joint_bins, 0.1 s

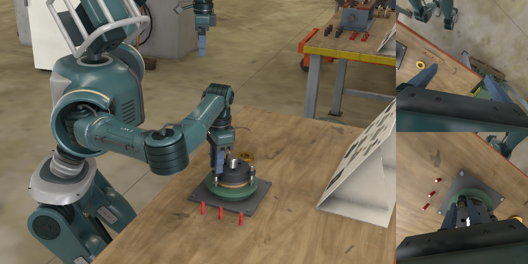R joints 101 46 -91 118 -79 93 -130, 386 -158 106, 0 0 -100, -38 93 0, 24. L joints -1 126 29 109 134 -100 33, 325 328 295, 0 0 -100, 0 100 0, 110. Torso joints 324. Base. Camera 371 -1418 822, -3 90 -44, 100 4 2

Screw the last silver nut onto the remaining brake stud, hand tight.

128 128 128 128 128 128 129 1 128 128 128 128 128 128 128 255 128 128 128 128
